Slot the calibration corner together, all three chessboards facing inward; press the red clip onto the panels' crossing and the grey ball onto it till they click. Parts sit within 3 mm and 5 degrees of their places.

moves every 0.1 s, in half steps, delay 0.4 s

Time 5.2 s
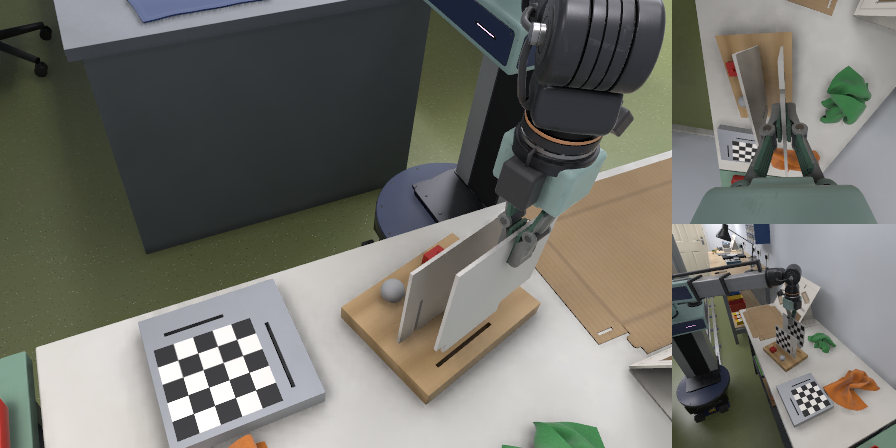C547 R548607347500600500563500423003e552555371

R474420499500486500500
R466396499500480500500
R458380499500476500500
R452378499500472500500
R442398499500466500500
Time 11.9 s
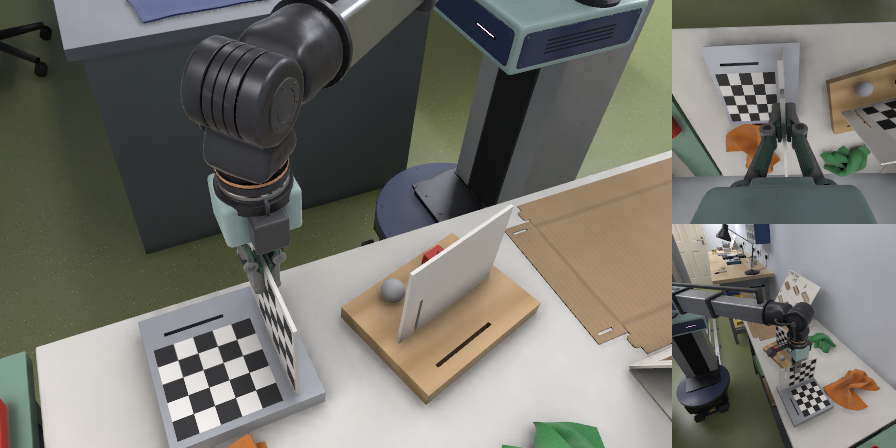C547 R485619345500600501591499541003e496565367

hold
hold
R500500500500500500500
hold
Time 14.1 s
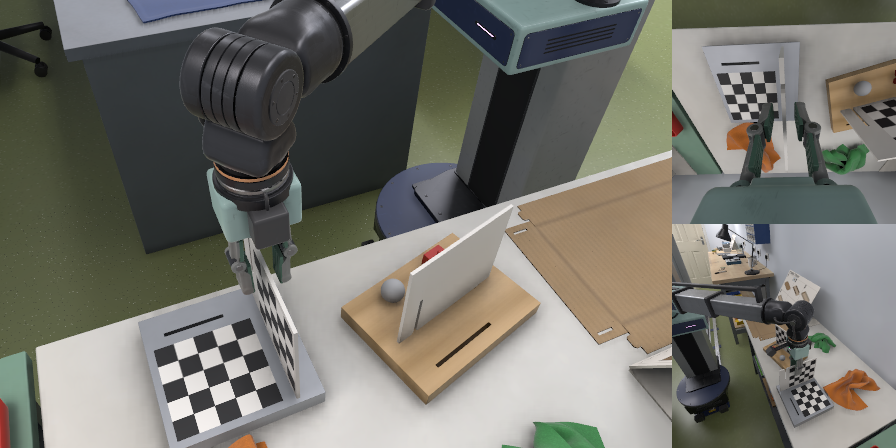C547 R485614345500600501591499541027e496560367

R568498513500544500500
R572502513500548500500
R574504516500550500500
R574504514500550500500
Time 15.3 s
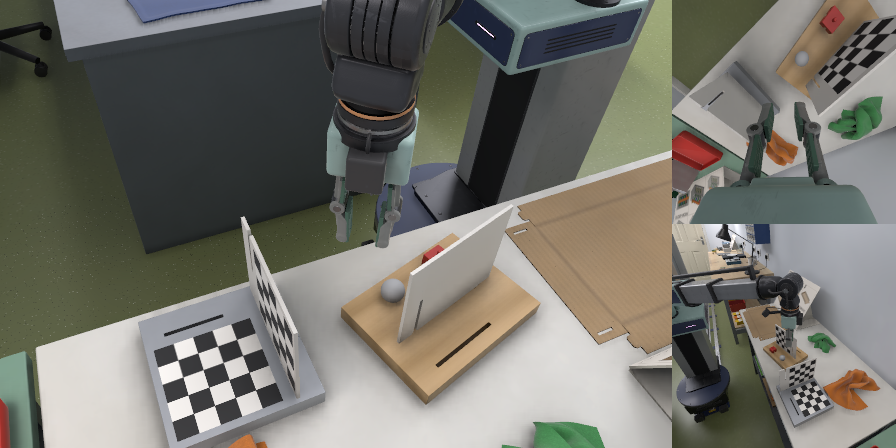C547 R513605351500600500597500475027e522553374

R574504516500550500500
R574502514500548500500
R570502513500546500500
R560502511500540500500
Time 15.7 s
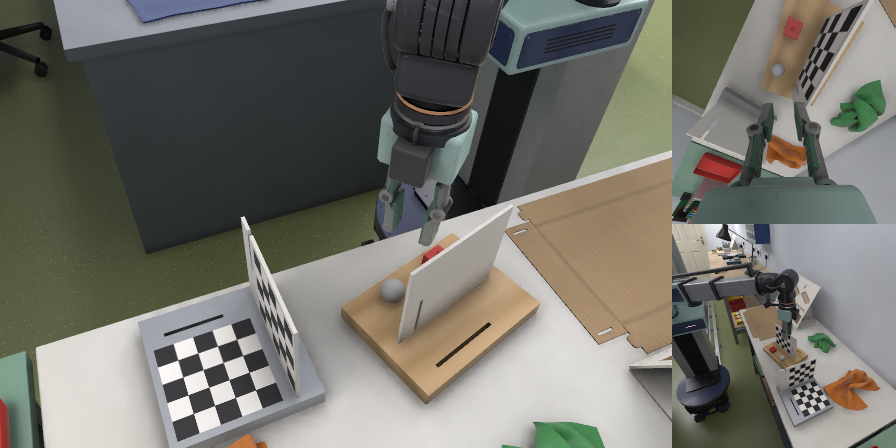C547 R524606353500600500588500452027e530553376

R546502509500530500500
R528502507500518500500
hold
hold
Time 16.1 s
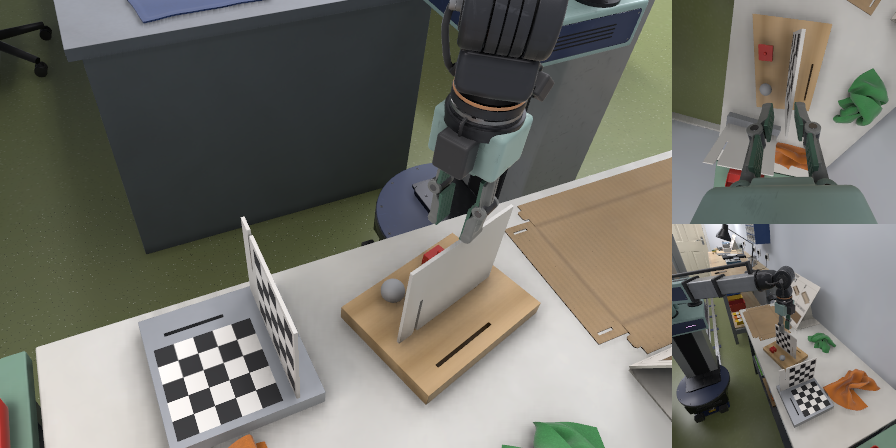C547 R537606356500600500570500428027e543554380

R500500500
hold
hold
R500520500
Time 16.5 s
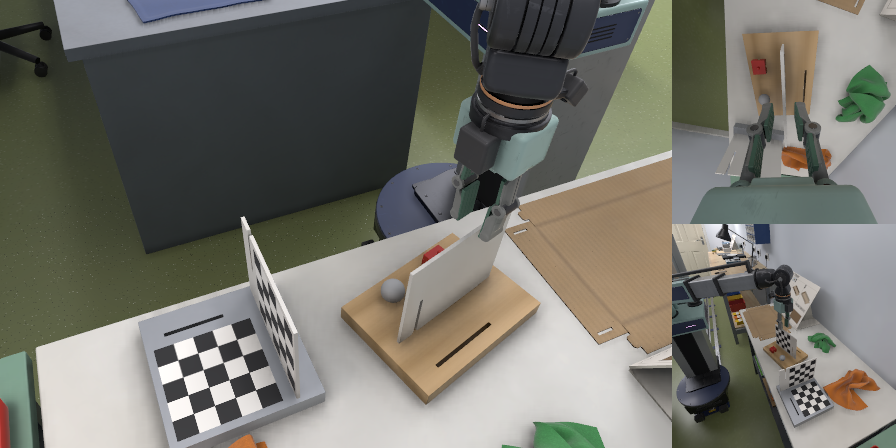C547 R540606357500600500564501423027e546554381

R500542500
R500562500
R500566500
R500556500
R500542500
R500524500
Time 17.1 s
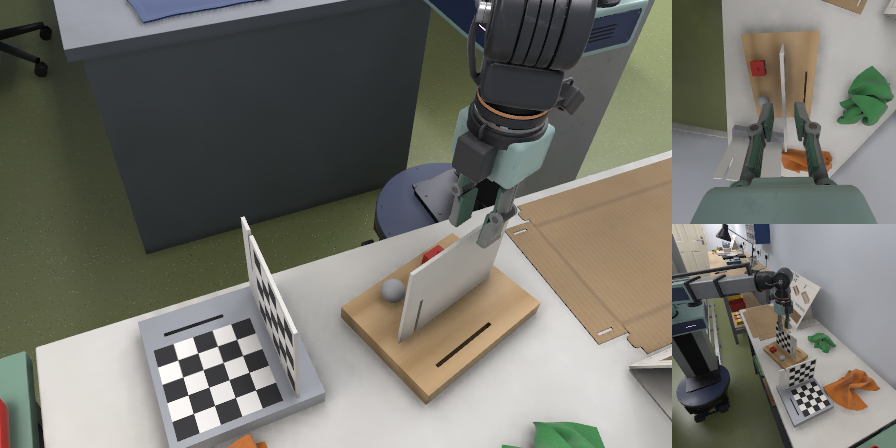C547 R540611357500600500564501423027e546559381

hold
hold
R500500500498502500473
hold
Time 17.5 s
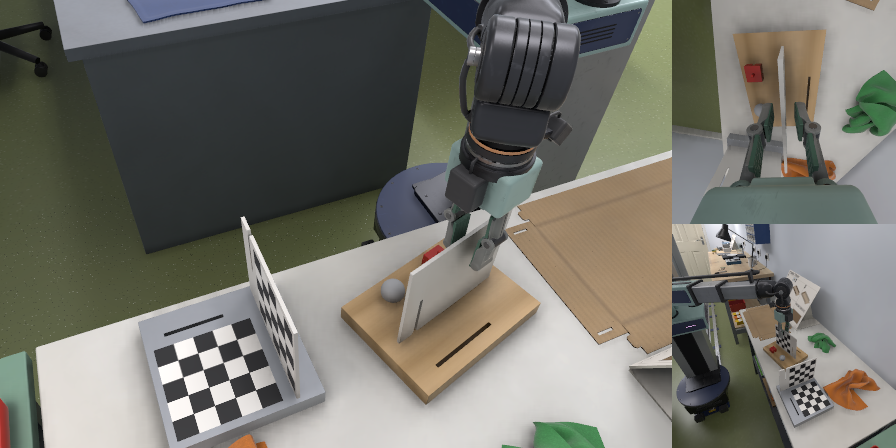C547 R540619357500600500564501423027e546565381

hold
R500498500500500500500
hold
hold
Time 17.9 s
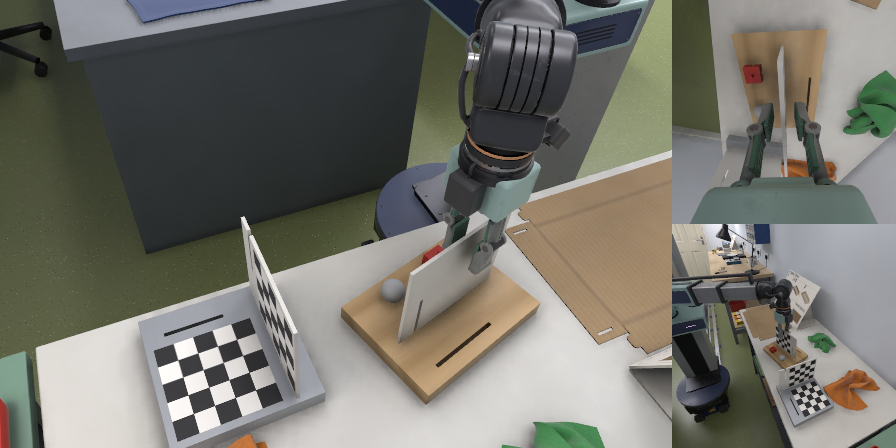C547 R540620357500600500563500423026e546566381

R500500500
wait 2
R500486500
R500470500
R500452500
R500442500
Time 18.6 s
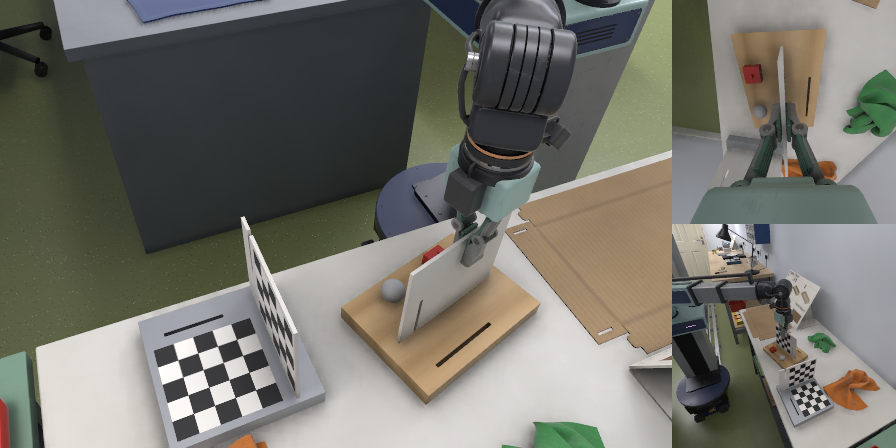C547 R540620357500600500563500423003e546566381

R500438500
R500440500
R500452500
R500466500
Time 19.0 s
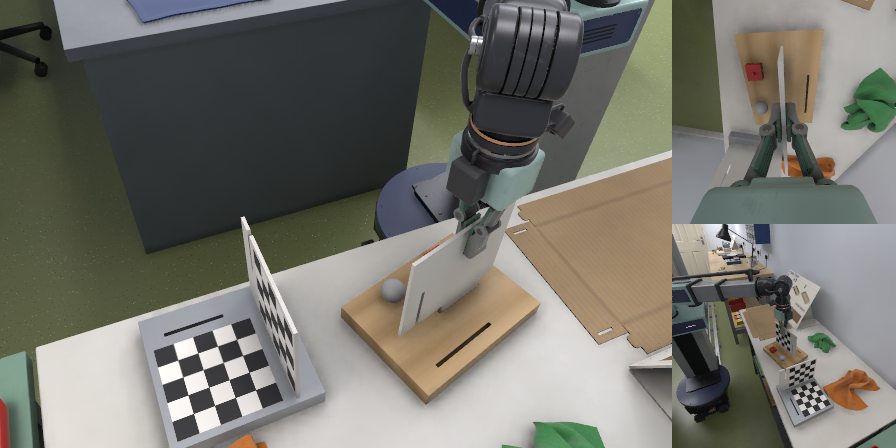C547 R540614357500600500563500423003e546561381

hold
R500492500
hold
R500498500
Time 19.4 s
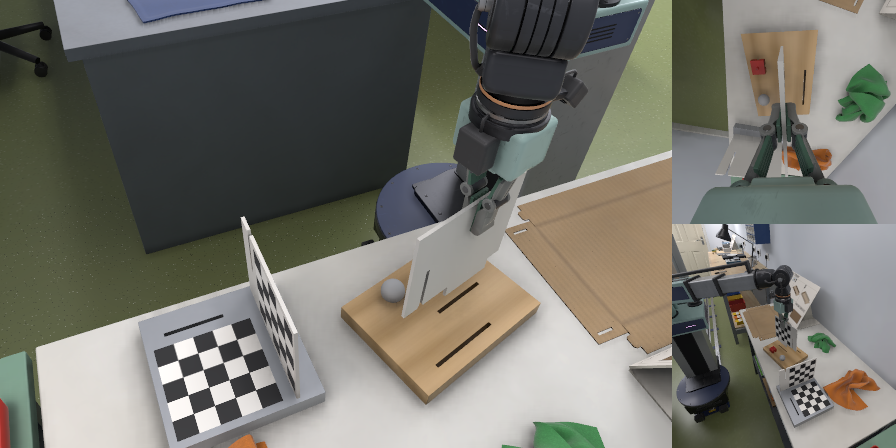C547 R540605357500600500563500423003e546553381

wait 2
R488492500500486500500
R476484498500472500500
R462478495500460500500
R458476495500456500500
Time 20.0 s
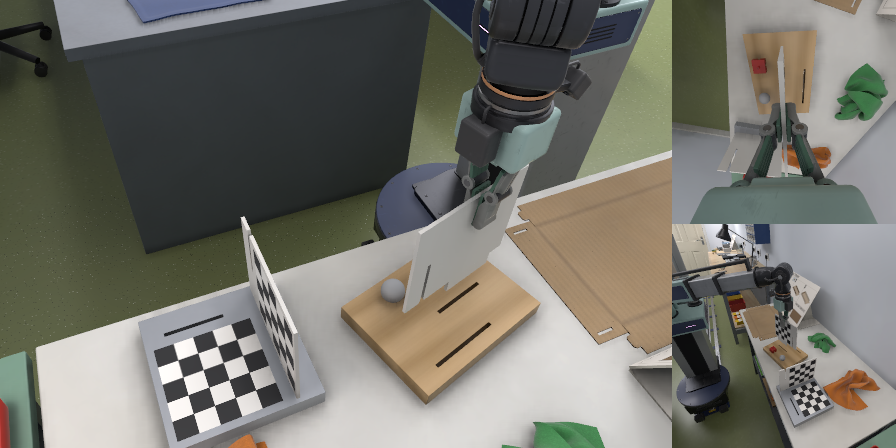C547 R540604357500600500563500423003e546552381

R456474495500454500500
R456474495500452500500
R456474495500452500500
R454474495500450500500
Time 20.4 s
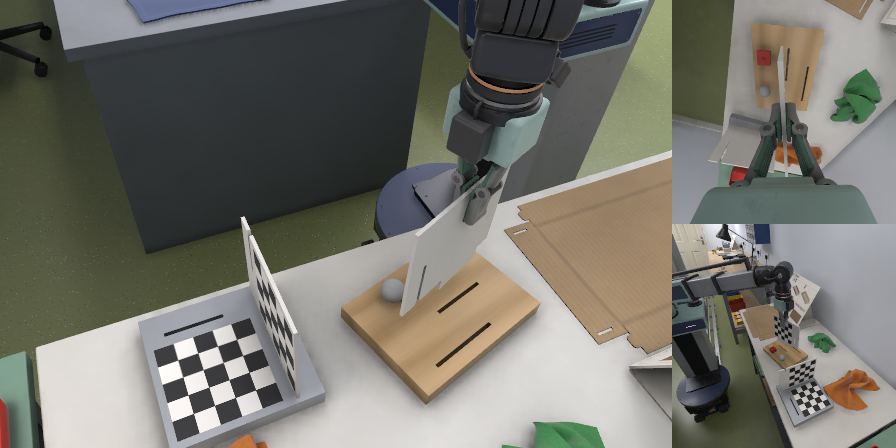C547 R535601356500600500576500435003e541550380

R456474495500452500500
R456474495500452502500
R456474495500452502500
R456474495500452500500
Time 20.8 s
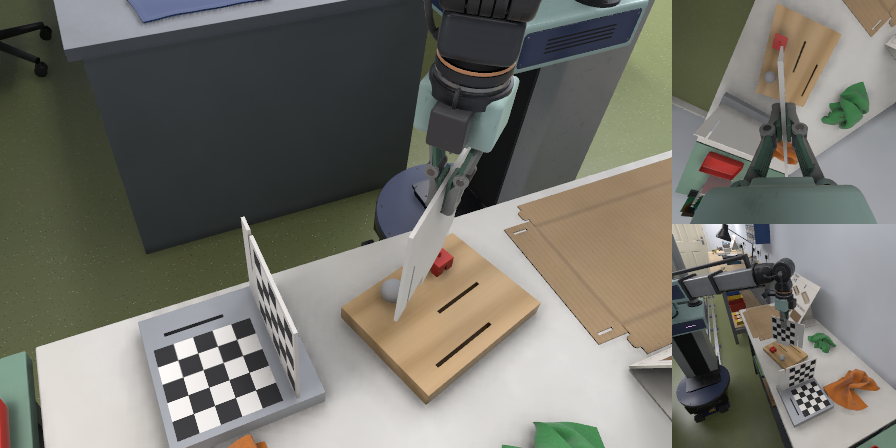C547 R529598355500600500589500455003e537547379

R456474495500452500500
R454474495500452500500
R454474495500450500500
R456474495500450500500
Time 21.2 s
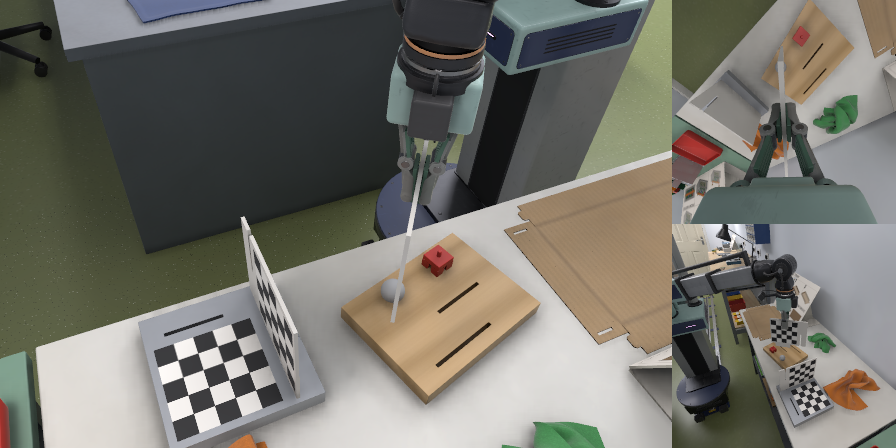C547 R521593354500600500599500485003e529542378

R456474495500452500500
R456474495500452500500
R456472495500452500500
R456474495500452500500
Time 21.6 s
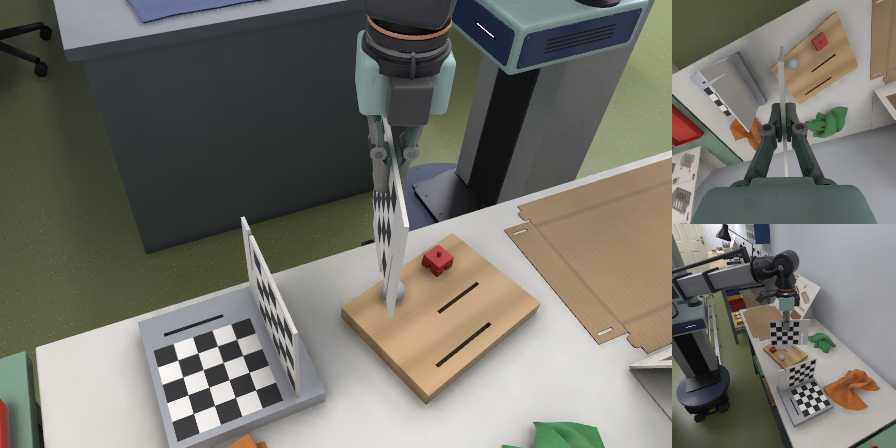C547 R514589354500600500599500513003e522539376

R454474495500452500500
R454474495500452500500
R456474495498452500500
R456474495498452500500
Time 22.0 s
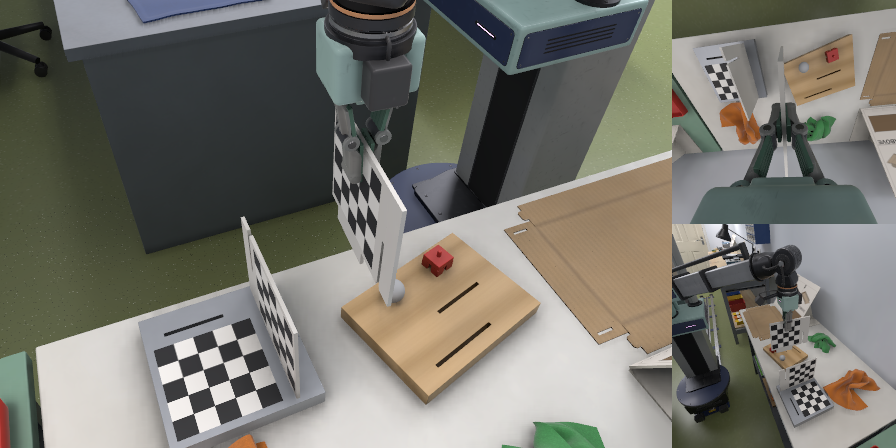C547 R507585353501600500592499539003e515535375

R456476495500452502500
R454476495500450502500
R456482495500450500500
R456486495500452500500
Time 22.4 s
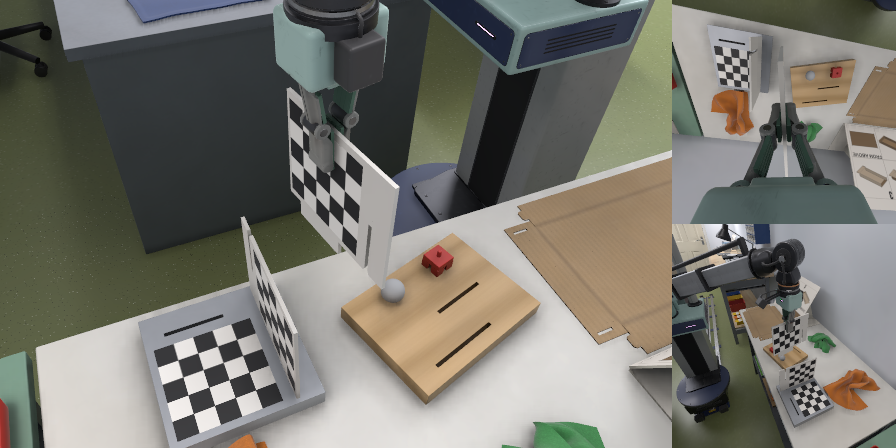C547 R499581352501600500578500563003e509531374

R456494495500452500500
R456496495500452500500
R456498495500452500500
R456498495500452500500
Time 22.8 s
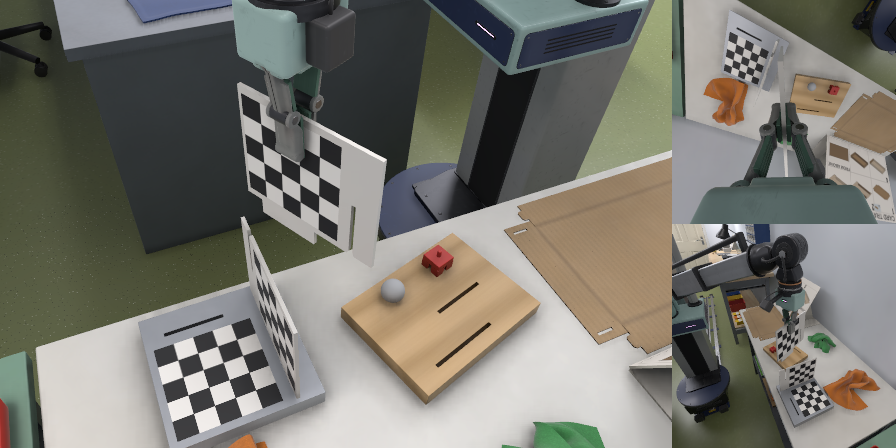C547 R492577351501600500557500582003e502528373

R454500495500452500500
R454500497500452500500
R456500495500450500500
R456500495500450500500
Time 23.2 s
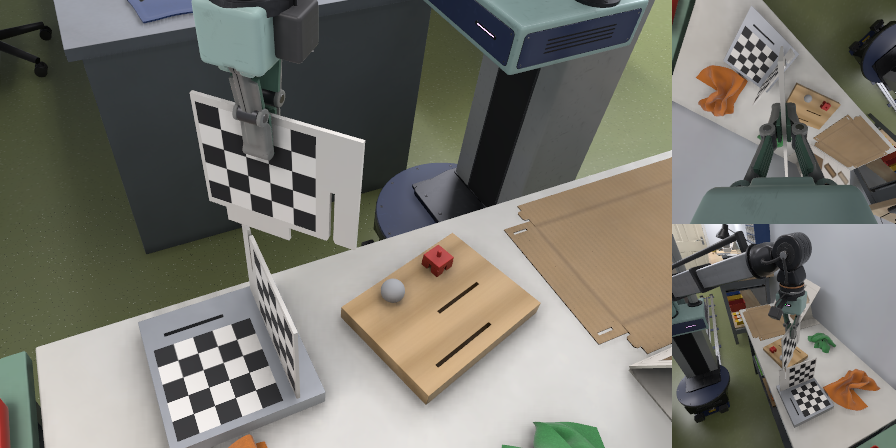C547 R485577350501600500533500594003e495528371

R456500495500452500500
R454504495500452500500
R456508495500452500500
R456516495500452500500
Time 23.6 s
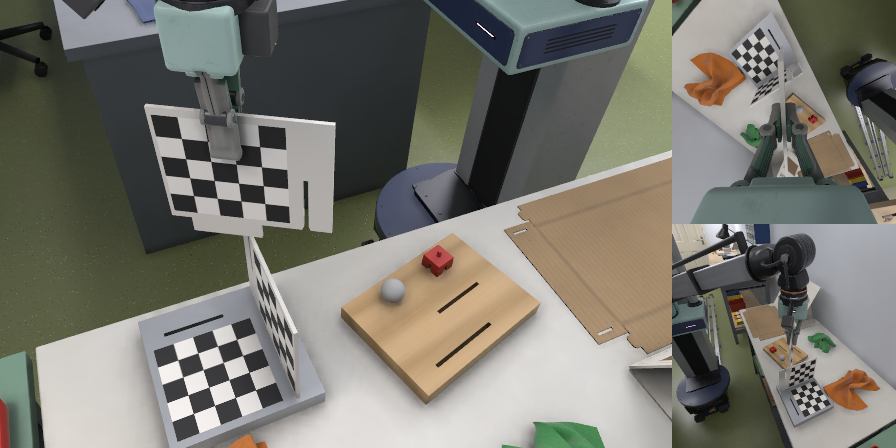C547 R477577349501600500506500600003e489528370

R458526495500454500500
R462536497500458500500
R474538497498472500500
R486534500498484500500
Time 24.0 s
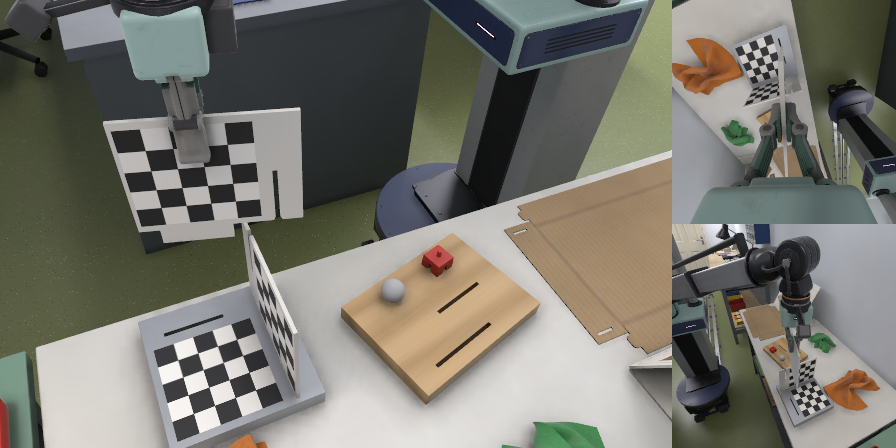C547 R470578349501600501478499598003e482528369

R496522500
hold
hold
hold
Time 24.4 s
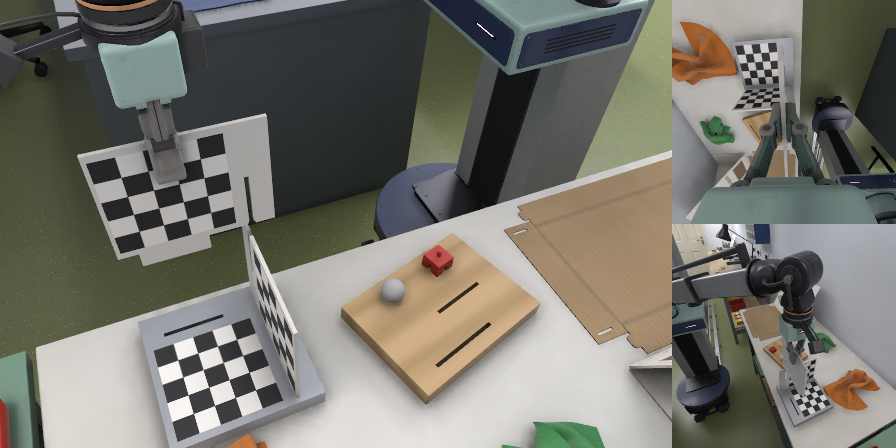C547 R465584348501600500460500592003e477534369

hold
R500514500502500502500
R500532500
R500552500
R500560500
R500566500
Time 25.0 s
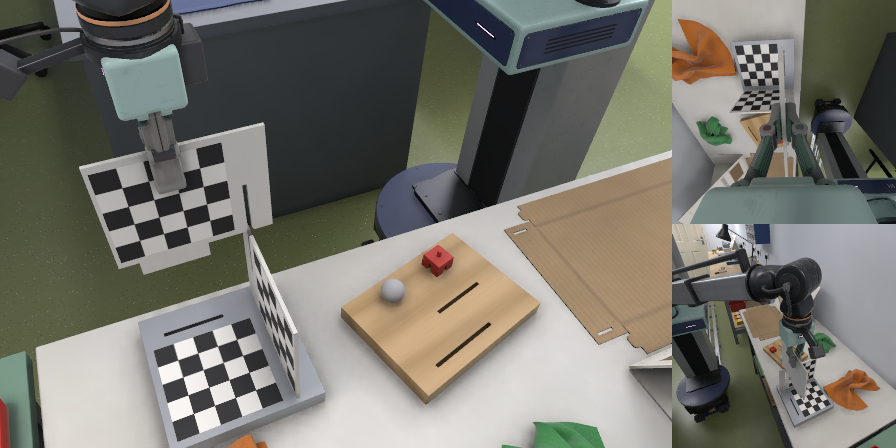C547 R465586348501600500460500591003e478535369

R500568500
R502568500
R502566500
R500564500
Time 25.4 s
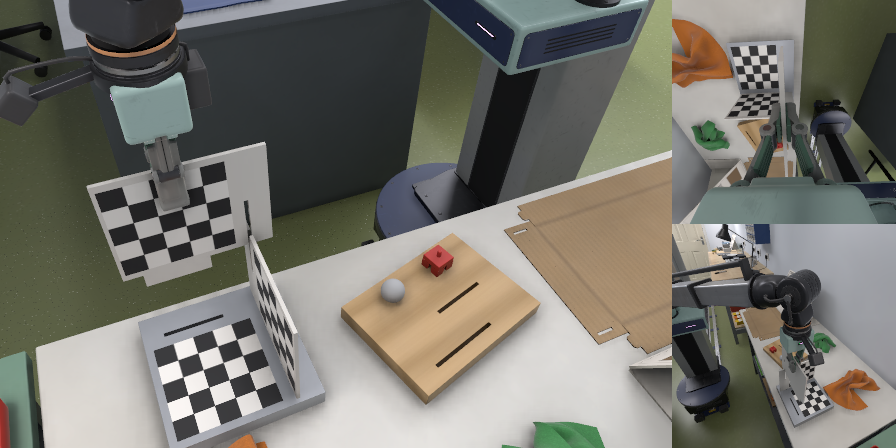C547 R465594348500600501460499591003e478543368

R500560500
R500548500
R500534500
R500518500
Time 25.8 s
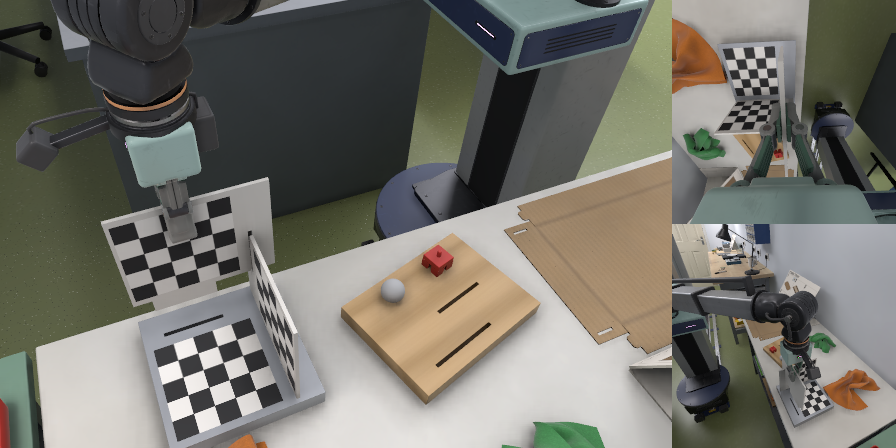C547 R465605348500600501460499591003e478553369

hold
hold
hold
hold
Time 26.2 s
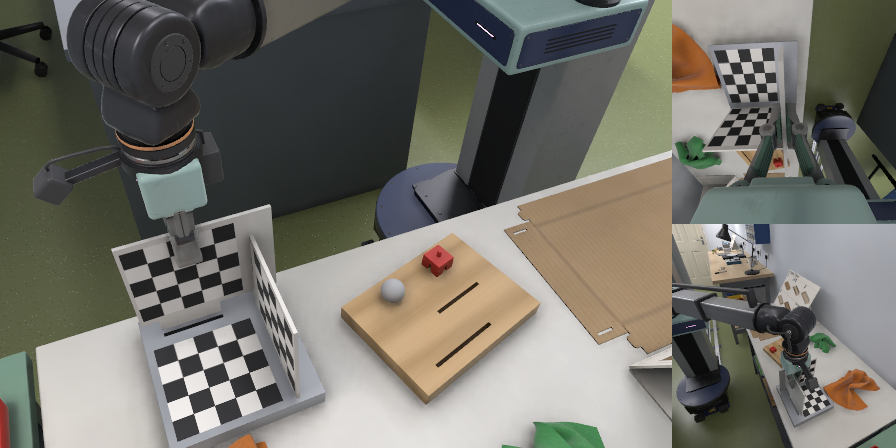C547 R465613348500600501460499591003e478559369

R500502500
R500506500
R502510500
R502512500
R502512500
R500512500
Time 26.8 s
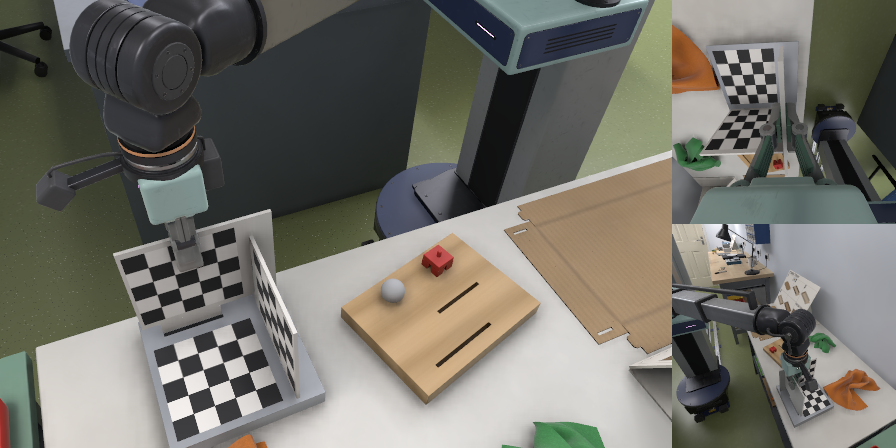C547 R465614348500600501460499591003e478560369

R500512500
R500512500
R500512500
R500512500
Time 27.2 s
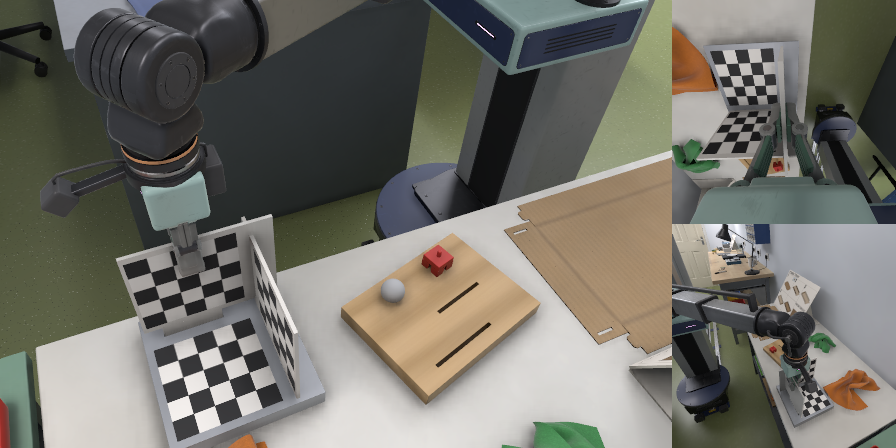C547 R465616348500600501459499591003e478562369

R500512500
R500514500
hold
R500508500
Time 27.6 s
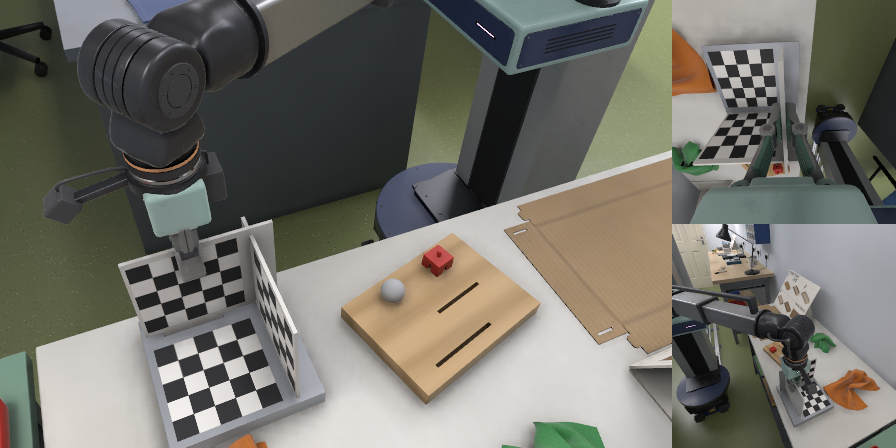C547 R465618348500600501459499591003e478564369

hold
R500502500
hold
hold
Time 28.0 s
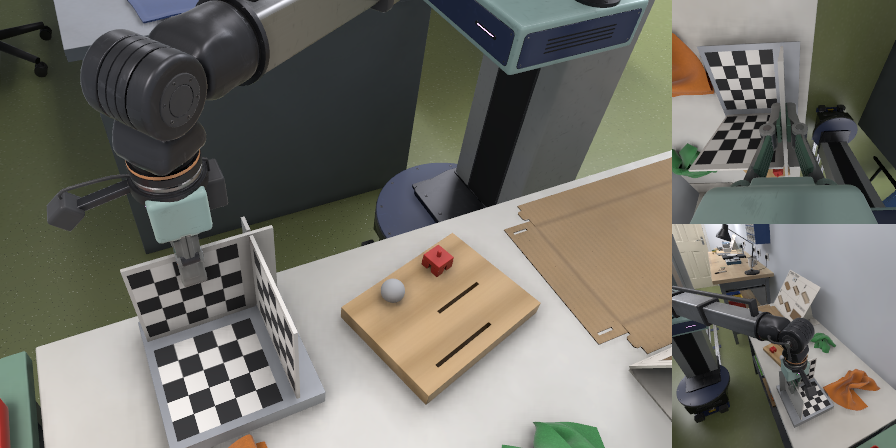C547 R465620348500600501460499591003e478565369

R500502500500500500521
hold
hold
hold
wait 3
